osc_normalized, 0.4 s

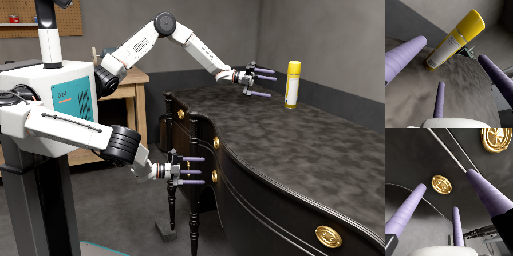R 513 289 802, 85 51 -8, 5 7 100, 93. L 709 695 1122, 100 -1 -7, 5 -53 85, 116. Camera 990 -897 1476, -37 86 -35, 92 40 0

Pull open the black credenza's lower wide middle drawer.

[0.017, 0.051, -0.172, 0.098, -0.065, -0.060, -0.66, 0.060, 0.048, -0.075, -0.051, -0.089, 0.051, -1.00]
